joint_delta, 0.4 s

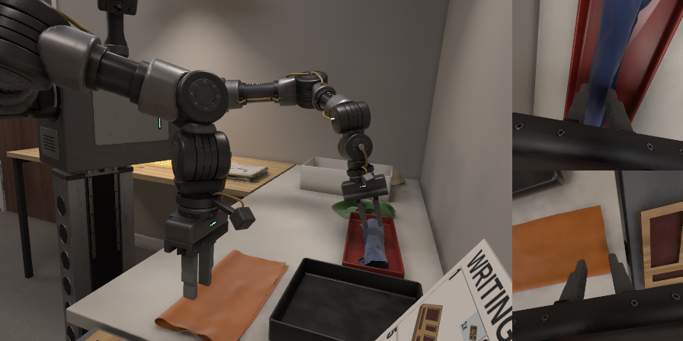R joints 103 16 -115 82 -70 16 138, 590 -165 863, 0 0 -100, 31 -95 0, 33. L joints 101 37 -118 80 -61 -5 66, 662 376 844, 31 11 -95, -87 -36 -33, 26. Torso joints 654. Base. Camera 966 -488 1161, -62 75 -22, 76 65 5

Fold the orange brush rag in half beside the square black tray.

R500500500500500500501500 L499427464318456688409494 B500500500
